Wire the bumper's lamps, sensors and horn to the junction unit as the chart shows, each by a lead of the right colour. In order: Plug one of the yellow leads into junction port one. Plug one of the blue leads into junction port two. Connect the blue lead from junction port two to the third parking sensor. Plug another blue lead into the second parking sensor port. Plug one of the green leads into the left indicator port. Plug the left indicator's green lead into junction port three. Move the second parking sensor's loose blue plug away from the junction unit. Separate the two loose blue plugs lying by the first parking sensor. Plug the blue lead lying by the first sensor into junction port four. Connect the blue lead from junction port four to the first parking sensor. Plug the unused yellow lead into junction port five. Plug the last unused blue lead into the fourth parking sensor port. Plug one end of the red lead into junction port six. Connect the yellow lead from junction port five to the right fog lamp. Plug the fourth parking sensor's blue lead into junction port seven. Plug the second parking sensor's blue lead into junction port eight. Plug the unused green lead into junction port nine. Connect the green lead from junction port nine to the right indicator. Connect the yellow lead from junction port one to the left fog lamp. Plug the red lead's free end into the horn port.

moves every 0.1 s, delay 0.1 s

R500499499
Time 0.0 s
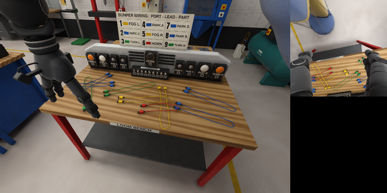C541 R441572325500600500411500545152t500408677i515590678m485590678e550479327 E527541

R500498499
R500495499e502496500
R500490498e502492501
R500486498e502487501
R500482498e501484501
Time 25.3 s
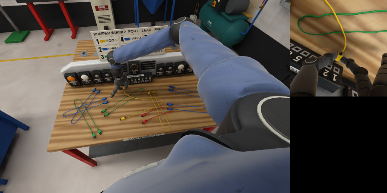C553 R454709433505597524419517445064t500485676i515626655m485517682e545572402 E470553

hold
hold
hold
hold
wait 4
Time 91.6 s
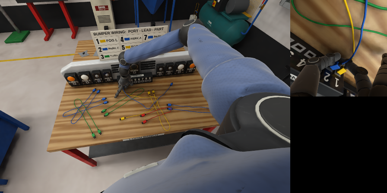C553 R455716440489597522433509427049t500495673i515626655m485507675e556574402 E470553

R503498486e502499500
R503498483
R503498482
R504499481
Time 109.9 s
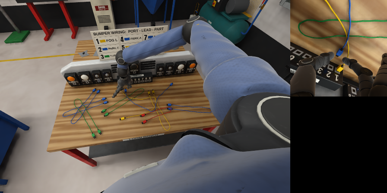C553 R458707430494597523420509441076t500476677i515626655m485522678e559570402 E470553

R497519495
R498514497500501500500
R500507498
hold
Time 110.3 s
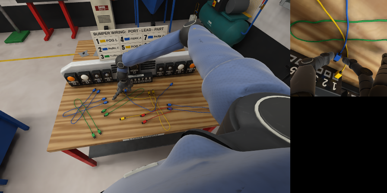C553 R457715429495597524419509443076t500476677i515626655m485522678e557575401 E470553

hold
hold
hold
Rt500508500m500492501
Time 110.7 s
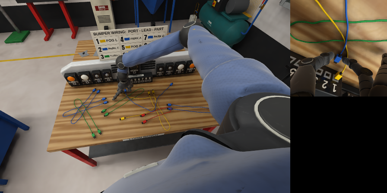C553 R457715429494597524418509443076t500476677i515626655m485522678e557576402 E470553

hold
Rm500493500
Rt500507499
Rt500508498m500496498
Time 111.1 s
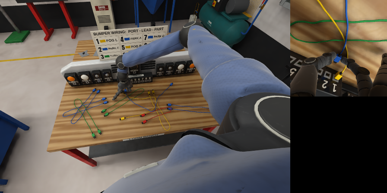C553 R457715429495597524418509443067t500482677i515626655m485517679e557576401 E470553

Rt500510497m500494497
Rt500509497m500491496
Rm500488496
Rt500506497m500485495
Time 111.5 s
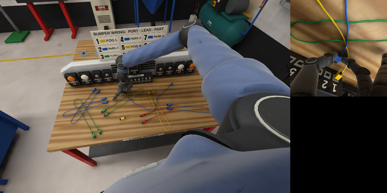C553 R457715429495597524418509443064t500485677i515626655m485518679e557576402 E470553

Rt500504497m500484494
Rt500503497
Rt500503497m500484494
hold
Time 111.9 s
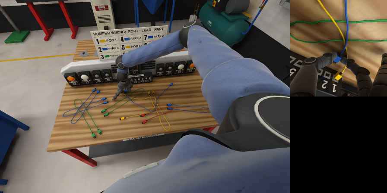C553 R457715429495597524418509443065t500483676i515626655m485515678e557576401 E470553

R500497499
R499489499
R499480499e501489502
R499474498
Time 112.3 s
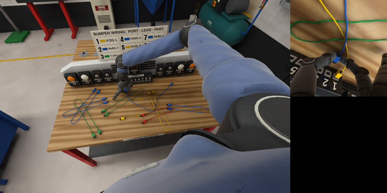C553 R457713429494597524418509443066t500481676i515626655m485513678e557575401 E470553

R499475498
R500484498
hold
hold
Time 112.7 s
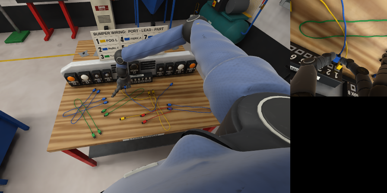C553 R457705429494597524418509443066t500481676i515626655m485513678e559570403 E470553

R499499499
hold
R500499499
R504503503502500500500
